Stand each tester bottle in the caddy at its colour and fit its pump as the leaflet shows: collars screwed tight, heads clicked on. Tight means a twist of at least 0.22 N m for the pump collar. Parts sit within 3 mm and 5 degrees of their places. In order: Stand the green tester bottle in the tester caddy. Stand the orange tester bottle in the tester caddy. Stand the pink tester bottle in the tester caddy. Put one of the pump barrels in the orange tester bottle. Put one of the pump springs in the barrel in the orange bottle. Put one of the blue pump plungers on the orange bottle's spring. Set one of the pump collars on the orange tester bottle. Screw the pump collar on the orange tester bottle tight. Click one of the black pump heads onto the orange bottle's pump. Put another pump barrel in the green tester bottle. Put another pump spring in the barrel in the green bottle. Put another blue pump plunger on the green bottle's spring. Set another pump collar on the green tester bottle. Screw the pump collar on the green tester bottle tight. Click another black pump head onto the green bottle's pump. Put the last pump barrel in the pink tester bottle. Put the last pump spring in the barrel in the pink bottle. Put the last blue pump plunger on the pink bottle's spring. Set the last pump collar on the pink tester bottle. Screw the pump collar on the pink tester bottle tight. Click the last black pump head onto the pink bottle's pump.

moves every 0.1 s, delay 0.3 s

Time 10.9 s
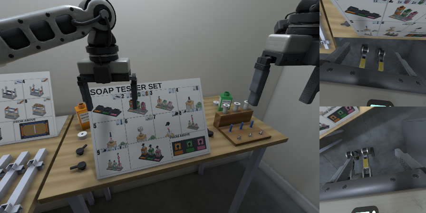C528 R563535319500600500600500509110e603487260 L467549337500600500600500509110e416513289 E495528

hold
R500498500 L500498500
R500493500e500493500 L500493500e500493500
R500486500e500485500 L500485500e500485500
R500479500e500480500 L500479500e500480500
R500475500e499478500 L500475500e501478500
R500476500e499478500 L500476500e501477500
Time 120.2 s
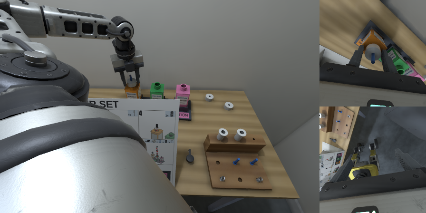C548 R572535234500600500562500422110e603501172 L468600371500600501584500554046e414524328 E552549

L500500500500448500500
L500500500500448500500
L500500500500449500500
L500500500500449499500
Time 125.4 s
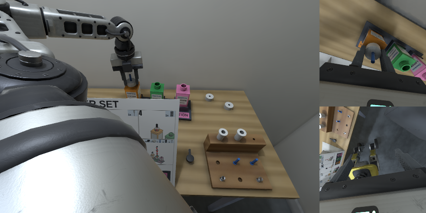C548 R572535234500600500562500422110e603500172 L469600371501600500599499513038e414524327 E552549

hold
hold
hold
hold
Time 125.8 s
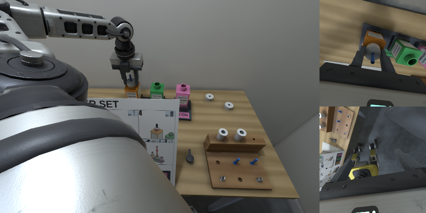C548 R572535234500600500562500422110e603501172 L469600370500600500600500497038e414524328 E552549

L500500500500499500522
hold
hold
hold
L500489500
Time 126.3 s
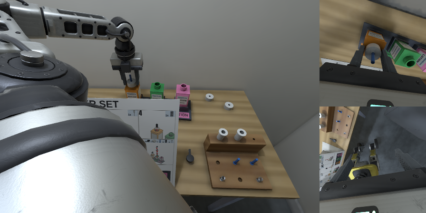C548 R572535234500600500562500422110e603500172 L469600370500600501600500500060e414524328 E552549

L500477500
L499469500
L497467500500499500500
L488475498500494500500
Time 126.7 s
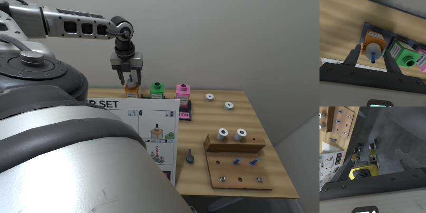C548 R572535234500600500562500422110e603500172 L469597370500600501600500500060e413524327 E552549

L476486495500487500500
L463497493499479500500e481492475
L454505491499473500500e479490469
L450509490500470500500e481490468
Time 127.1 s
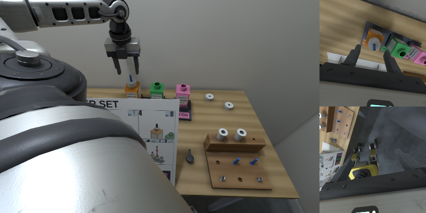C548 R572535234500600500562500422110e603500172 L465585370500600501600500507060e409521321 E552549

L450512489500469500488
L451513489500469500500
L450514490500469500500
L450515488500469500500
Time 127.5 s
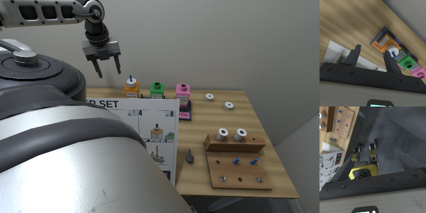C548 R572535234500600500562500422110e603501172 L445587366500600500588499547060e401517308 E552549

L451517486499470500500e492498476
L453517484499470501500e493500477
L455517481500469501500e494500477
L457517477500469500500
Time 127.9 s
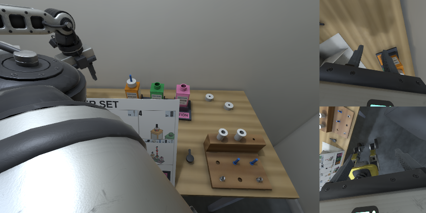C548 R572535234500600500562500422110e603501172 L423594360501600500557499582048e397514296 E552549

L460518473500470500500
L466519467500470500500
L473519461500470500500e500488480
L482519456500470500500e505476489
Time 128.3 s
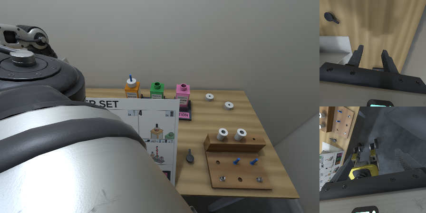C548 R572535234500600500562500422110e603500172 L403602351500600500512500599048e394513286 E552549

L488518453499470500500e509470497
L491519454499470500500e510473505
L493521457500471500500e509480513
L495523466500475500500e506490520
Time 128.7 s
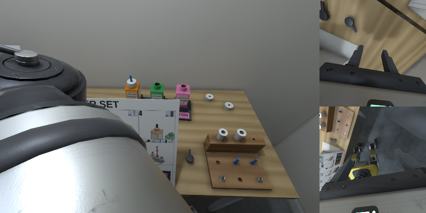C548 R572535234500600500562500422110e603501172 L392611333501600500466500594048e396505280 E552549

L497522476500481500500e502502518
L498519488500489501500e499508513
L499514496e498510508
L500507500e499505505
